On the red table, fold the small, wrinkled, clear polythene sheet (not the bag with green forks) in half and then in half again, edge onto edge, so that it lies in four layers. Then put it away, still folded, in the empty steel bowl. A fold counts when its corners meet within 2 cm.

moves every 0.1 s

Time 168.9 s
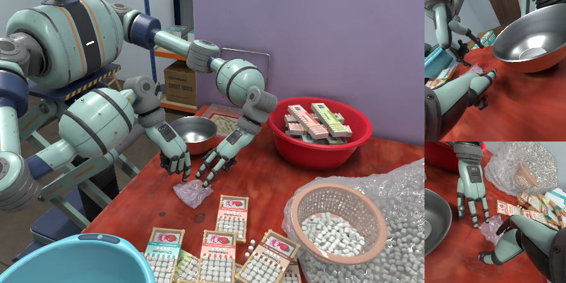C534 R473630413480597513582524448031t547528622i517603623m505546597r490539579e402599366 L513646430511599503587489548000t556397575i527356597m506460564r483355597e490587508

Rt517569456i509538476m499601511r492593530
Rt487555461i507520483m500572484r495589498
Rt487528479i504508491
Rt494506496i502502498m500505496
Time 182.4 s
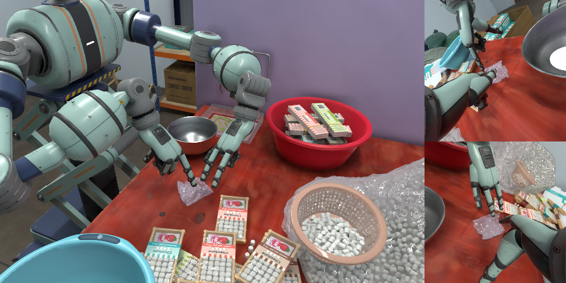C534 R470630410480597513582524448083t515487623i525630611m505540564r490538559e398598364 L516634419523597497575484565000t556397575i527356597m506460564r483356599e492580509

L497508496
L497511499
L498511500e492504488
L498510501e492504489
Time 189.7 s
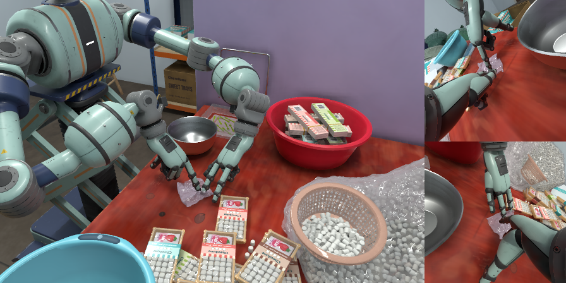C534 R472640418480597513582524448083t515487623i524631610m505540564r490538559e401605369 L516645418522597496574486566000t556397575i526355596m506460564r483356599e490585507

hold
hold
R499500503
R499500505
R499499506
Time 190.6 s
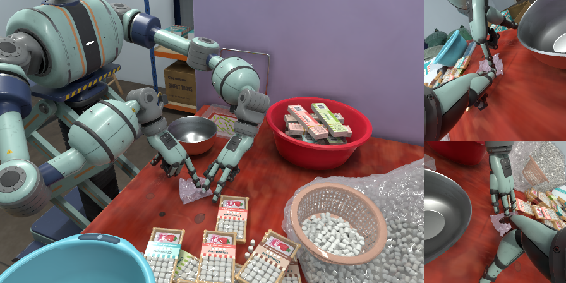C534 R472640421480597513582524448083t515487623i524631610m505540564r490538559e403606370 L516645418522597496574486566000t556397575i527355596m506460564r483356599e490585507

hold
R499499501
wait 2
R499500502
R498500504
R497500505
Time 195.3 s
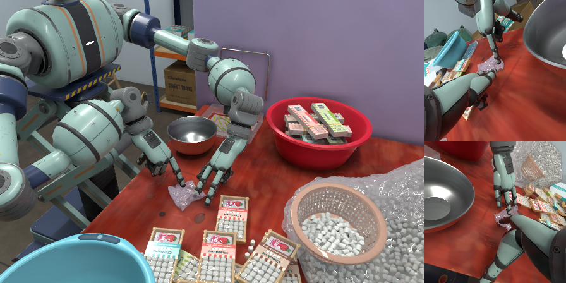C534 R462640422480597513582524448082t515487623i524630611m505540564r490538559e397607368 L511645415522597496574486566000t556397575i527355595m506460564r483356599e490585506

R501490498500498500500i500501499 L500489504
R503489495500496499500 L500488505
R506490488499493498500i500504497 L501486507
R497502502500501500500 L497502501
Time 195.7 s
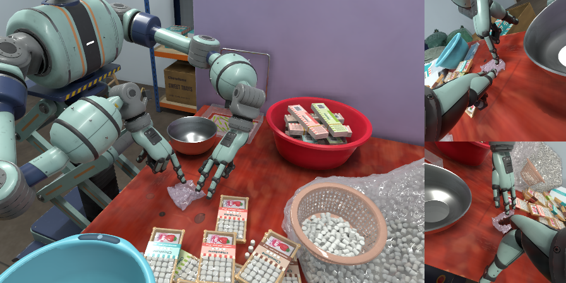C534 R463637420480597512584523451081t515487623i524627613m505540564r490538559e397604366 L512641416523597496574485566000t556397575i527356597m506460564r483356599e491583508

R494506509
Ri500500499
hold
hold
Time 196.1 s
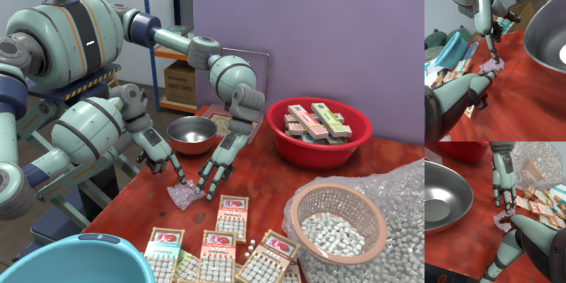C534 R463638421480597513583524449082t515487623i524630610m505540564r490538559e397606367 L512642416522597496574485566000t556397575i527356597m506460564r483356599e490584507

Ri500501500
R501497497500498500500i500500501 L499494504
R507492486499492498500i500500501 L502481512501502501500
R498500502500501500500 L497501501500500500500
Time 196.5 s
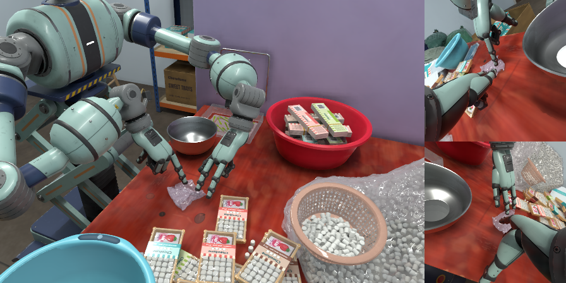C534 R464637418480597511586523454083t515487623i524630610m505540564r490538559e396604366 L513639418522598496575486565000t556397575i527356597m506460564r483356599e491583509

L495511495
hold
hold
hold
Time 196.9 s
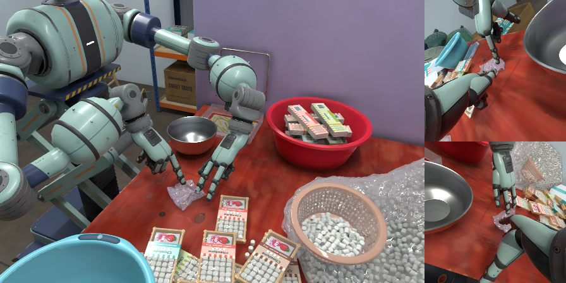C534 R463638421480597513583524450082t515487623i524629612m505540564r490538559e397606367 L512642416522597496574486566000t556397575i527356597m506460564r483356599e490584507

hold
R505494490499493498500 L499493510504505502500
R512489479499487496500 L501486518507511504500
R515486473499485495500 L502482521508514505500
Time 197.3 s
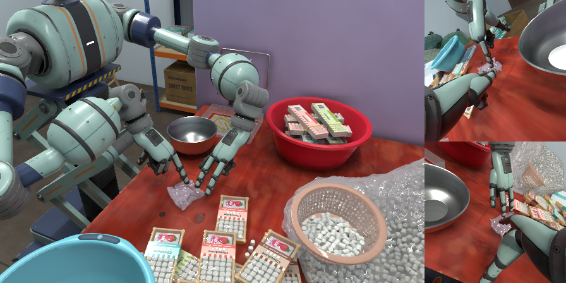C534 R465636418481598510587522455082t515487623i524629612m505540564r490538559e394603365 L512640419520598499578485561000t556397575i527356597m506460564r483356599e490582505

R514487474499484495500 L500484521508513505500
R514487474498484495500 L498489514506508503500
R514487474499485495500
R514487474499485495500
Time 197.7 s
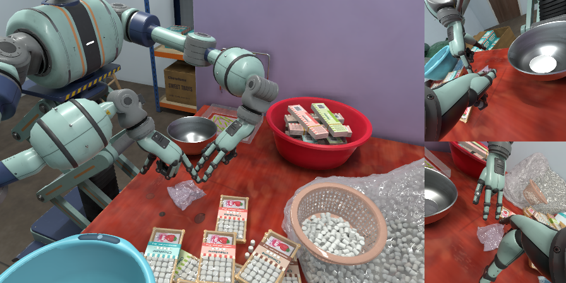C534 R471631406486599504596515476082t515487623i524629612m505540564r490538559e387597361 L513635425515599505587485547000t556397575i527356597m506460564r483356599e488579501

R514488474499484495500
R514489474499484496500
R513489476499486496500
R507492484499491497500
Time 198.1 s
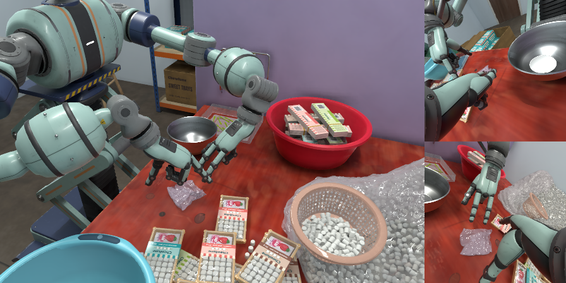C534 R479626393492600500600508501082t515487623i524629612m505540564r490538559e383593359 L514635425515599506587484547000t556397575i527356597m506460564r483356599e488579501

R501497495
hold
hold
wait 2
R498500501
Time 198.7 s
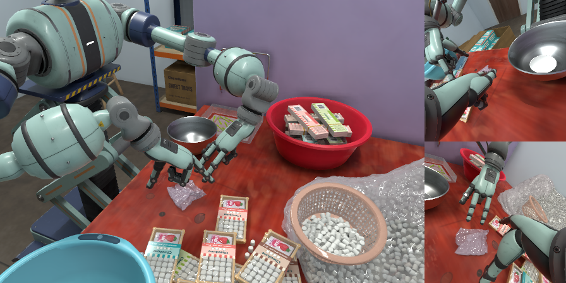C534 R480625392493600500600507504082t515487623i524629612m505540564r490538559e383593359 L514635425515599506587484547000t556397575i527356597m506460564r483356599e488579501

hold
R499500501
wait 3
Ri498498501
Ri495491506m500501503r500500501
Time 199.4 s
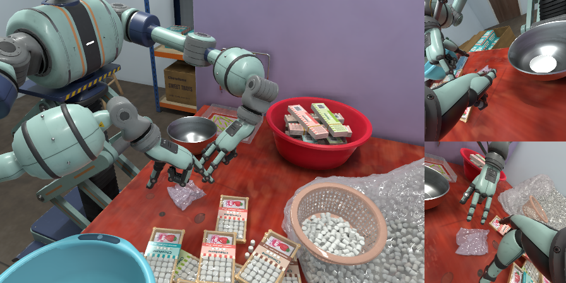C534 R480626392493600500600507504081t515487623i524628612m505540564r490538559e383593359 L514635425515599506587484547000t556397575i527356597m506460564r483356599e488579501

Ri493483509m501501505r500501503
Ri494482508m501502508r500501504
Rm501502507r500501504
Rm500502505r500502504
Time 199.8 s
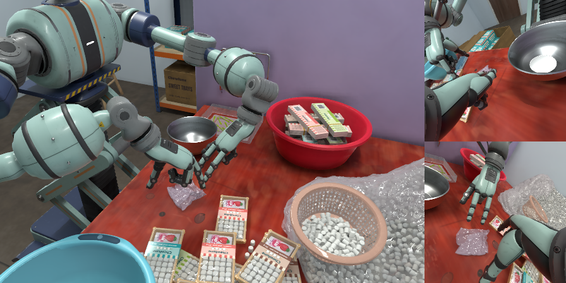C534 R480626392493600500600507504072t515487623i516607623m506542572r490539563e383593359 L514635425515599506587484547000t556397575i527356597m506460564r483356599e488579501

Ri499498501
Rr500501502
hold
hold
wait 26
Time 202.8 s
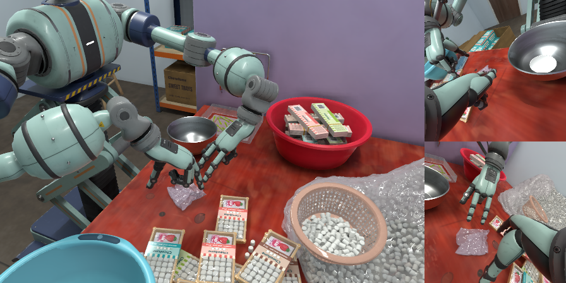C534 R480626392493600500600507504072t515487623i515605624m506543574r490540566e383593359 L514635425515599506587484547000t556397575i527356597m506460564r483356599e488579501

hold
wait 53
Lr501506505
Lr502513512
Lr503513511
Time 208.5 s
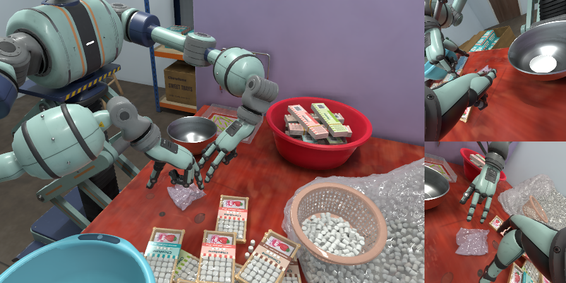C534 R480626392493600500600507504072t515487623i515605624m506543574r490540566e383593359 L514635425515599506587484547000t556397575i527356597m506460564r484362605e488579501

Lr502514510
Lr500515509
Lr496516508
Lr495516507
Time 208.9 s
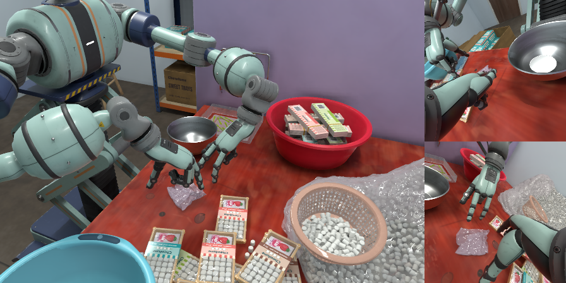C534 R480626392493600500600507504072t515487623i515605624m506543574r490540566e383593359 L514635425515599506587484547000t556397575i527356597m506460564r484382618e488579501

Lr497517506
Lr500517504
Lr502517503
Lr502517502
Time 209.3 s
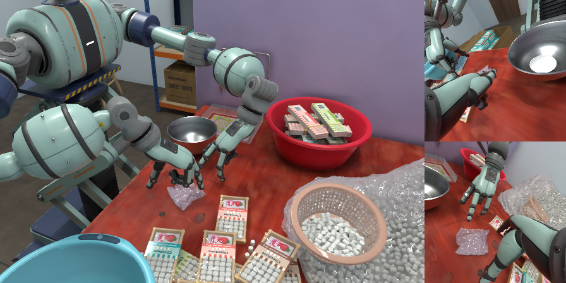C534 R480626392493600500600507504072t515487623i515605624m506543574r490540566e383593359 L514635425515599506587484547000t556397575i527356597m506460564r482407624e488579501

Lr502517501
Lr502516499
Lr502516498
R499500501500503500500t500505502i500491502 Lr502516497
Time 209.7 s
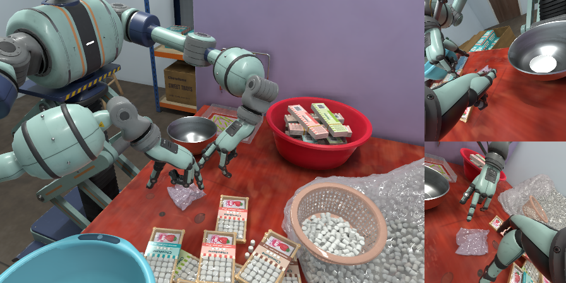C534 R480626392493600500600507504071t515488623i515605624m506543574r490540566e383593359 L514635425515599506587484547000t556397575i527356597m506460564r485429624e488579501

R498502504500510499500t500509502i500488502 Lr502515496
R497503508500515499500t500511501i500487501 Lr502515495
R497504509500517499500t500510500i500489500 Lr502514494
R498504508500518500500t500510500i500490500 Lr502514493
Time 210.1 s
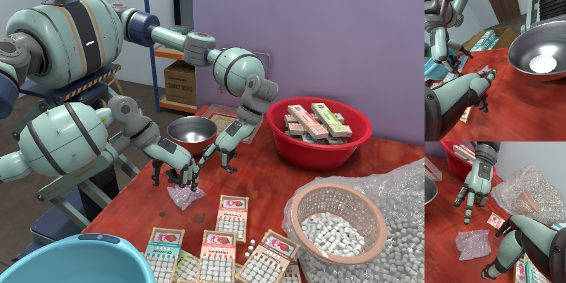C534 R479627395494600501598506482049t515501625i515588625m506543574r490540566e384595360 L514635425515599506587484547000t556397575i527356597m506460564r488449617e488579501

R498505508500518500500t500510500i500490500 Lr502513492
R498504509500517499500t500511500i500490500 Lr502512491
R497504509499517499500t500510500i500489500e518508507 Lr502511490
R497504509499517500500t500510500i500495500 Lr502511490
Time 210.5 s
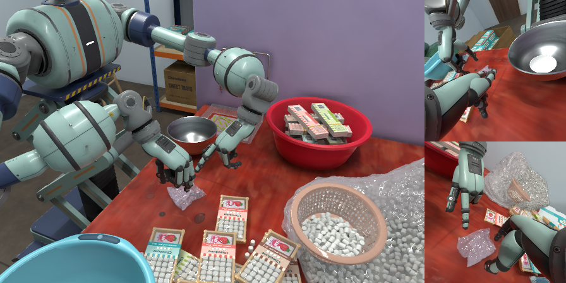C534 R478630398495600502590505457030t515514625i515575626m506543574r490540566e389598362 L514635425515599506587484547000t556397575i527356597m506460564r490465605e488579501

R497504508500517500500t500509500i500495500 Lr501510489
R498505508500517500500t500499500i500496500 Lr501509489
R498507508500515500500t501510498i502484497m500500498r500500498 Lr501508488
R498508507500511500500t500502500i500498500m500501500r499500500 Lr501505490
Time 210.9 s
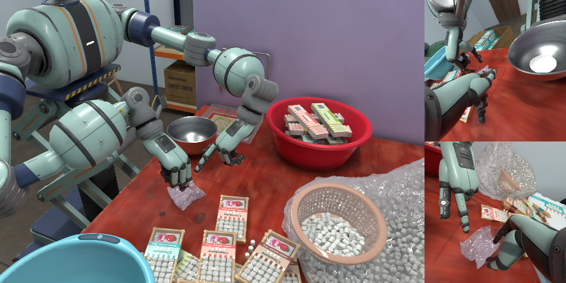C534 R478632402496600504578506437016t515522624i516564624m506543573r490540565e395602365 L514635425515599506587484547000t556397575i527356597m506460564r492476590e488579501

R498509505t500503500i500499500r500500501 Lr500502493
R499510504i499507501m500500501r500500501 Lr500500495
R499510502 Lr500499495
R499509502t500501500 Lr500499495
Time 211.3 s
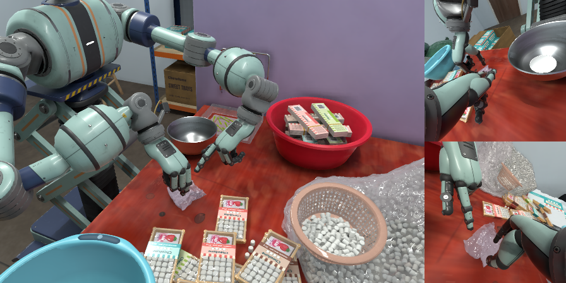C534 R478636403496600504576505435019t515522624i516570625m506544574r490540566e396604366 L514635425515599506587484547000t555397575i527356597m506460564r492477583e488579501

R499508502 Lr500499495
R499507501 Lr500499495
R499507500 Lr500499496
R499506500 Lr500498496
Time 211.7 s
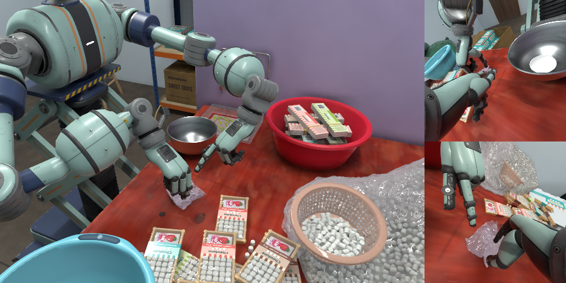C534 R478640403496600504576505436019t515523624i515571625m506544574r490540566e395606367 L514635425515599506587484547000t555397575i527356597m506460564r492475576e488579501

Lr500498496
Lr500498496
Lr499498496
Lr499498496
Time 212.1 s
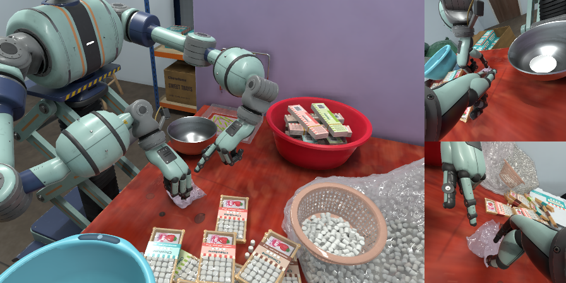C534 R478641403496600504576506436019t515523624i515571625m506544574r490540566e395606367 L514635425515599506587484547000t556397575i527356597m506460564r491472570e488579501

Lr500498496
Lr500497496
Lr500497496
R499499500 Lr499497497
